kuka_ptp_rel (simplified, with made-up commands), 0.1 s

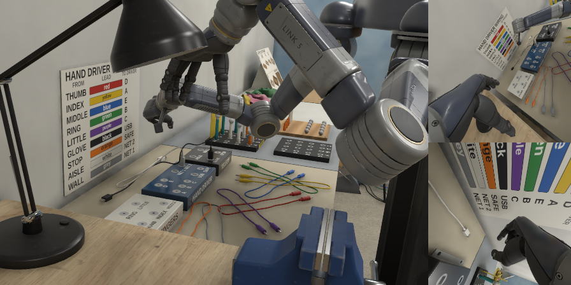R joints 36 42 -49 76 -29 -98 14, 521 -446 135, -41 -66 -63, 85 -52 -1, 13, tips 15 27 125, 15 66 126, 7 43 74, -10 40 66, -21 39 59. L joints 48 78 -50 99 85 -93 -9, 481 168 338, 5 2 -100, -59 81 -2, 96, tips 15 12 123, 21 -106 124, 4 -106 125, -13 -107 122, -28 -104 102. Torso joints 601. Base. Camera 578 980 500, -15 -95 -28, -99 14 6

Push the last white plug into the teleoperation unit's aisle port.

R: PTP_REL {A1 -0.75, A2 -0.55, A3 0.38, A4 -3.71, A5 -0.22, A6 2.72, A7 3.01}
R: GRIP(12.4)
